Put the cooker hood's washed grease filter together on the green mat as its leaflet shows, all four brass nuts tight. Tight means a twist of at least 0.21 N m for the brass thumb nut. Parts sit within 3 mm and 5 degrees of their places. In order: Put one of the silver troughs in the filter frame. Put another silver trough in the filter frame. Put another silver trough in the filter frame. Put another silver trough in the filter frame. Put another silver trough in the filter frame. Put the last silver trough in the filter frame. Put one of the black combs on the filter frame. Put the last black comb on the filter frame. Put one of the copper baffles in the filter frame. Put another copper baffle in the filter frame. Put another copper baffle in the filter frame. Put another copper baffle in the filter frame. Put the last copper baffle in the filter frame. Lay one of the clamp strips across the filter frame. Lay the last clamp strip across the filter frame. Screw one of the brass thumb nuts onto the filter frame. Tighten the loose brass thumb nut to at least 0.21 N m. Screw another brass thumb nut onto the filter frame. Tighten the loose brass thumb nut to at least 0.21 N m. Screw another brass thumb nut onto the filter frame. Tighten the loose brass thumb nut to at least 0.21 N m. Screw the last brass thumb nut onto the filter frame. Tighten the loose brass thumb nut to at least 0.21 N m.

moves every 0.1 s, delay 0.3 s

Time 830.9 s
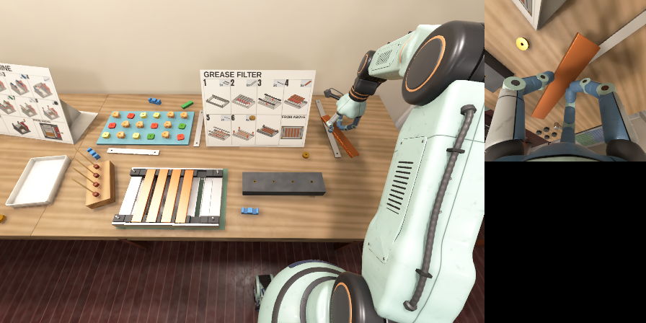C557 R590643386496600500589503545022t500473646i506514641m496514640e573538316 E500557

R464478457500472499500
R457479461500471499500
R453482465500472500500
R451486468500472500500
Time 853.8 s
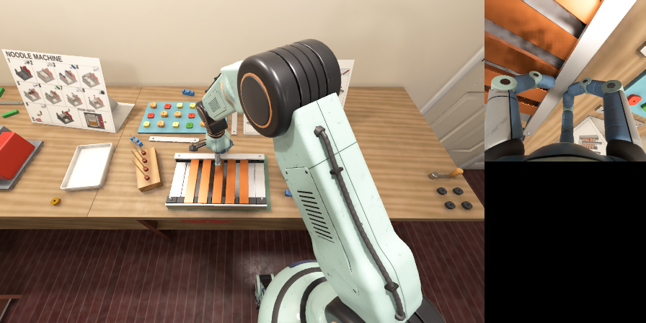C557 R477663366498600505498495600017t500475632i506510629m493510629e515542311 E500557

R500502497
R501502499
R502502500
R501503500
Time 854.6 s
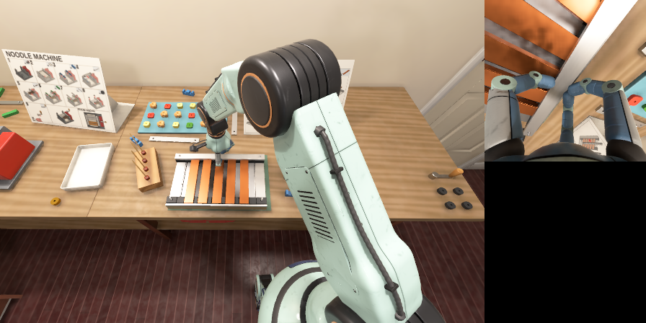C557 R477664366499600505498495600017t500475632i507510629m493510629e515542311 E500557

R500500500t500523484i497485493m503486494
Rt500508495i499496498m501496498
Rt500499502i501500500m499500500
Rt500499501i501500500m499500500
hold
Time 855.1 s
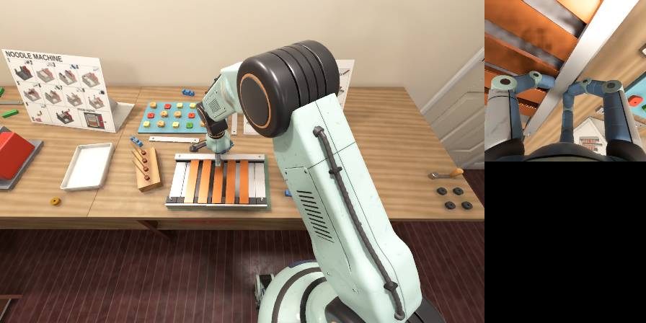C557 R477664366499600505498495600017t500475632i507510630m493510629e515542311 E500557

R500498499
R500496499
R500493500t500501499i500500499
R500488500i501500500m499500500
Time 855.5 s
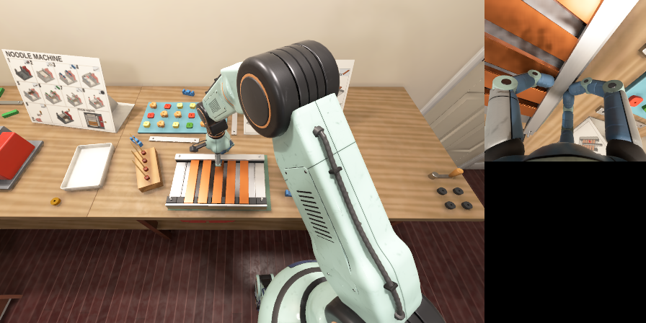C557 R477664366499600505498495600019t500473633i508511630m492511630e515542311 E500557

R500479500t500498499i512504502m489504502
R500472500t500498499i513503502m487503502
R500473500t500501500i511502502m489502502
R500479500
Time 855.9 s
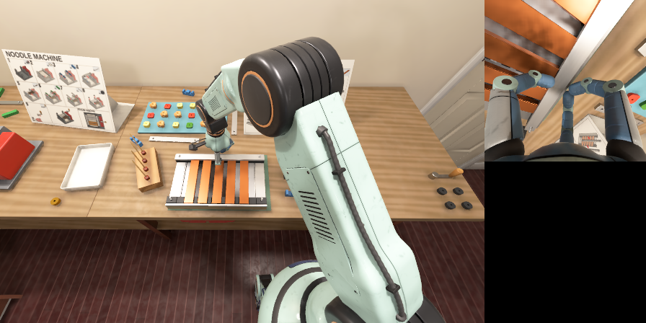C557 R477660366498600505498494600019t500474632i508510630m492510630e516540309 E500557

R500489500i503500501m497500501
R500496500
hold
hold
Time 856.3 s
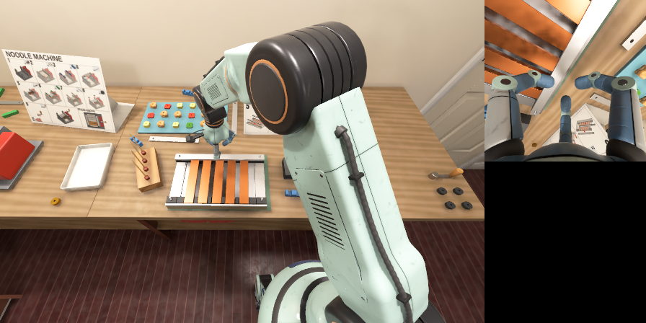C557 R477650366498600506498494600034t500473632i520513632m480513632e518535306 E500557

R502490504
R505478508t500499500
R509467513499500499500
R513460516498500499500
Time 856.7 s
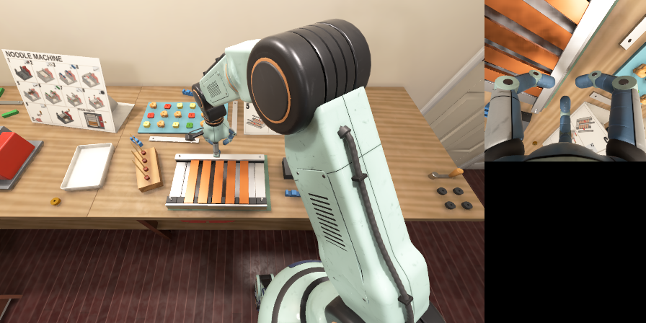C557 R477649366499600505498495600035t500475632i522513633m478513632e518534305 E500557

R514457520498500500500
R515461522498500500500
R517466525498500499500
R519472526498500499500
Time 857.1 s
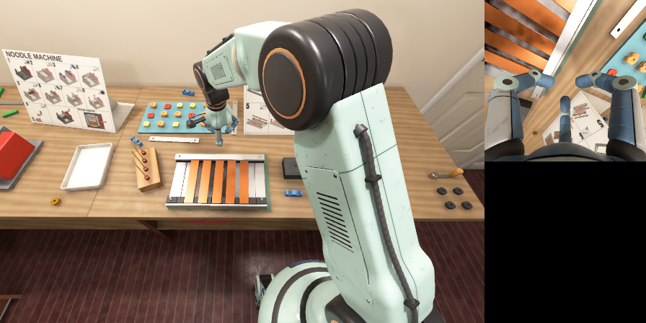C557 R481635371499600504498496600035t500474632i522513633m478513632e522531304 E500557

R516484523498500499500
R513493518
R507497510
hold
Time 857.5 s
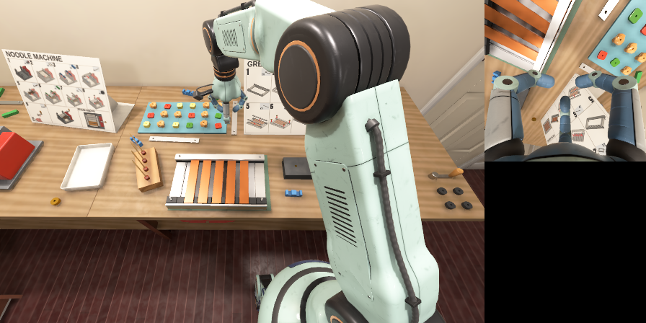C557 R488620382500600501498499600036t500474632i522513633m478513632e526532307 E500557

hold
hold
hold
B500501500
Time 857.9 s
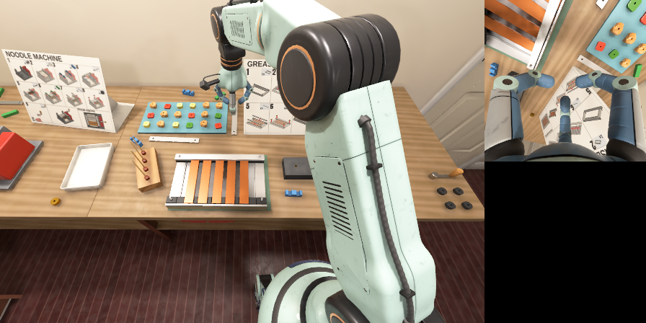C557 R491618387500600500498500600036t500474632i522513633m478513632e527535310 E500557

B500503500
B500505500
B501507500
B501509500
B501510500
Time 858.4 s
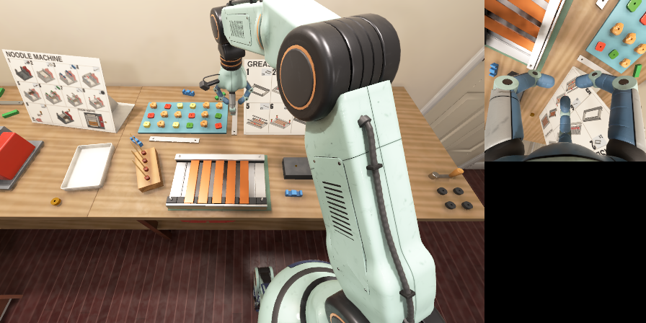C557 R491618387500600500498500600036t500474632i522513633m478513632e527534310 E500557

B500512500
B500515500
B501517500
B501518500
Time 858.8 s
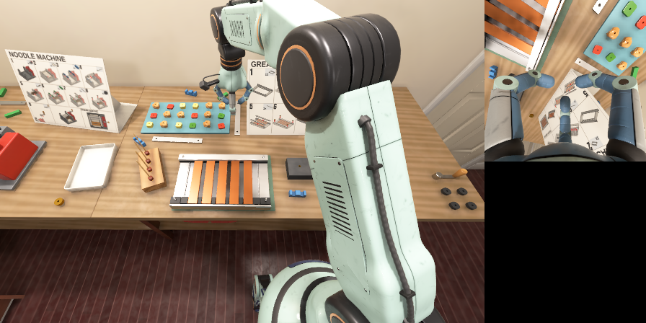C557 R491618387500600500498500600036t500474632i522513633m478513632e526534310 E500557

B501520500
B501521500
B501523500
B501525500
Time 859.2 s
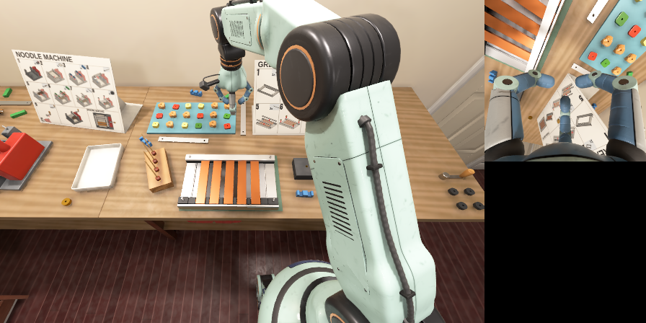C557 R491618387500600500498500600036t500474632i522513633m478513632e527534310 E500557

B502527500
B502529500
B502530500
B501531500
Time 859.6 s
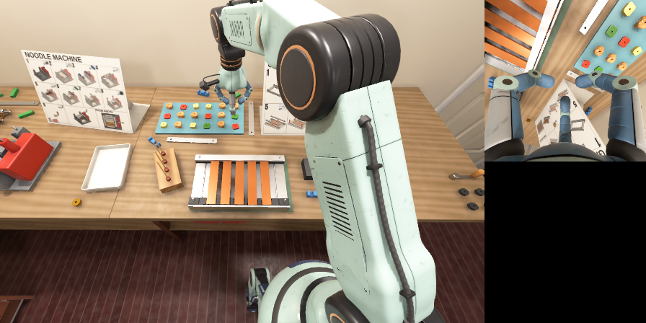C557 R491618387500600500498500600036t500474632i522513633m478513632e527534310 E500557

B501532500
B502534500
B502535500
B502536500
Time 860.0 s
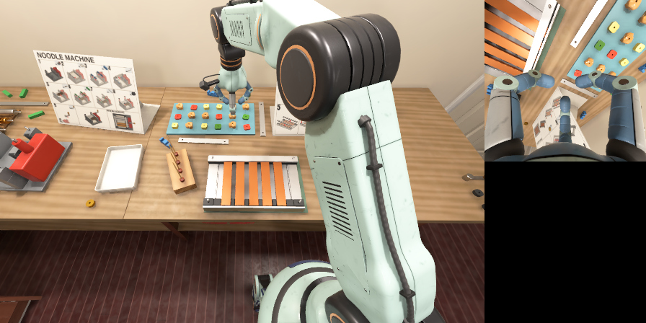C557 R491618387500600500498500600036t500474632i522513633m478513632e527534310 E500557

B502536500
B502538500
B502538500
B502538500
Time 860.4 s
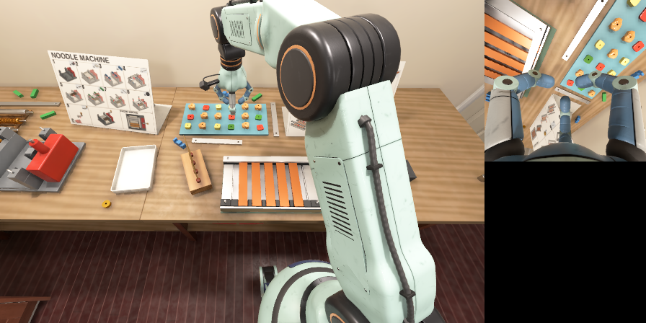C557 R491618387500600500498500600036t500474632i522513633m478513632e527534310 E500557

B502540500
B502540500
B502540500
B502541500
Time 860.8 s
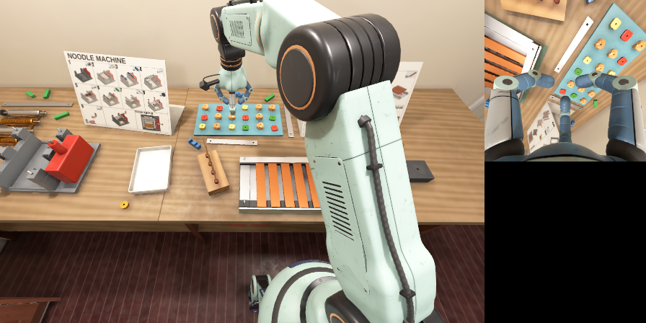C557 R491618387500600500498500600036t500474632i522513633m478513632e527534310 E500557

B502541500
B502540500
B502541500
B502541500
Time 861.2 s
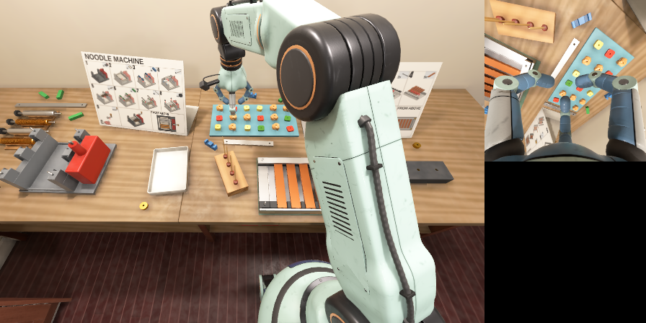C557 R491618387500600500498500600036t500474632i522513633m478513632e527534310 E500557

B502540500
B502540500
B502540500
B502539500
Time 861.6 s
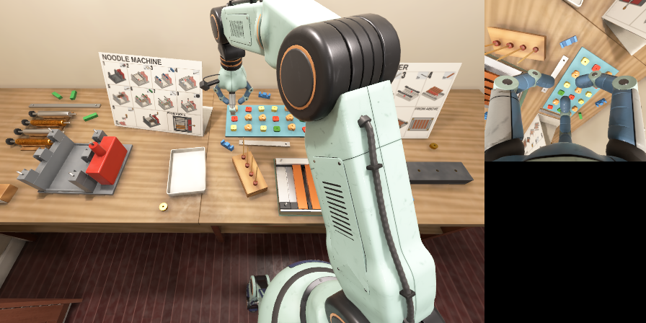C557 R491618387500600500498500600036t500474632i522513633m478513632e527534310 E500557

B502539500
B502538500
B502537500
B502536500
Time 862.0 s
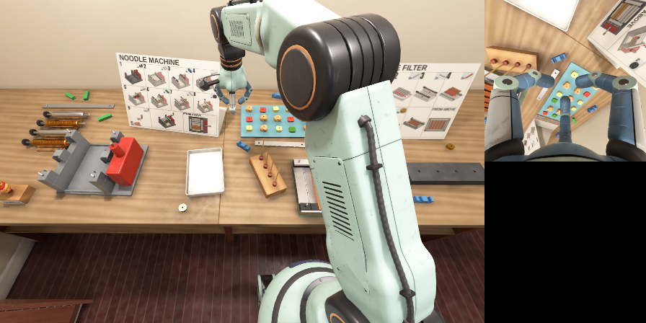C557 R491618387500600500498500600036t500474632i522513633m478513632e527534310 E500557

B502535500
B502534500
B502533500
B501532500
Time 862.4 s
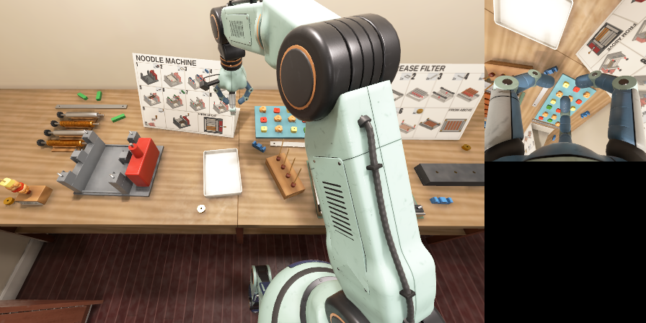C557 R491618387500600500498500600036t500474632i522513633m478513632e527534310 E500557

B501531500
B501530500
B502527500
B502525500
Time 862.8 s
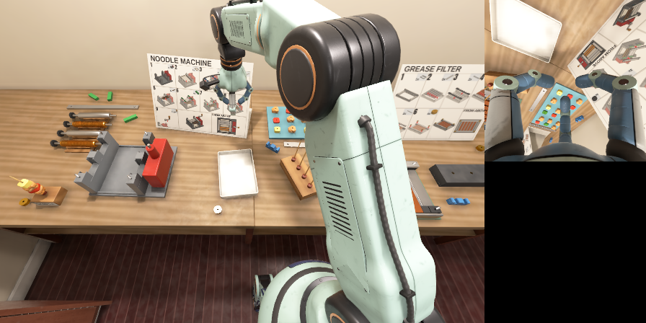C557 R491618387500600500498500600036t500474632i522513633m478513632e527534310 E500557

B501524500
B501523500
B501522500
B501519500
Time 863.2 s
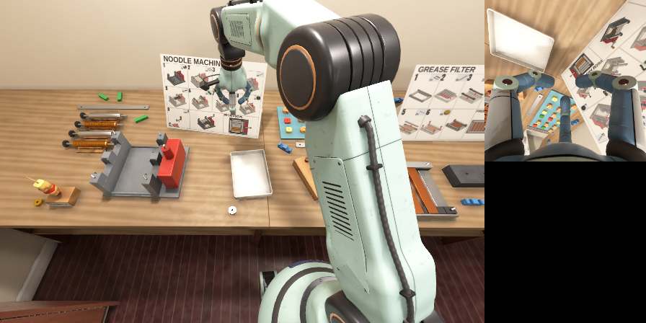C557 R491618387500600500498500600036t500474632i522513633m478513632e526534310 E500557

B501517500
R501500500 B501516500
B501514500
B500512500
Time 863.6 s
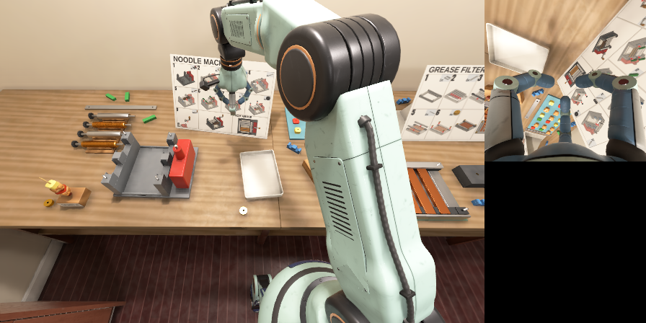C557 R491618387500600500498500600036t500474632i522513633m478513632e527534310 E500557

B500510500
B500508500
B501506500
B501504500
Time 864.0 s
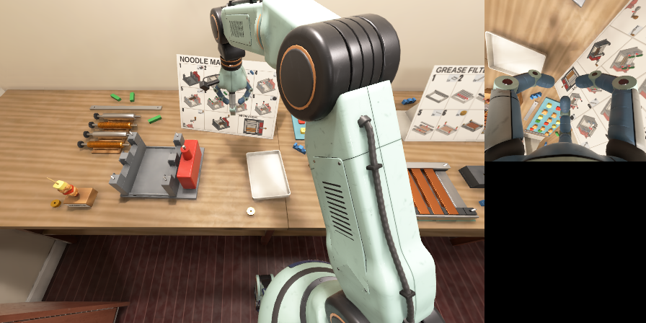C557 R491618387500600500498500600036t500474632i522513633m478513632e527534310 E500557

hold
B500501500
B500503500
B500505500
